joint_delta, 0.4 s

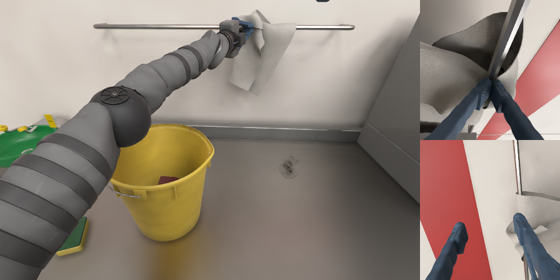R joints 140 37 -111 82 -132 58 -46, 742 -248 642, 99 -1 -14, -14 0 -99, 72. L joints 104 -6 -100 23 -126 -1 144, 906 -83 517, 86 -49 16, -14 8 99, 0. Head 3 33. Camera 108 5 567, 84 5 -55, 6 -100 0

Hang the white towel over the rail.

R500499500498501500499500 L503495474490512490519501
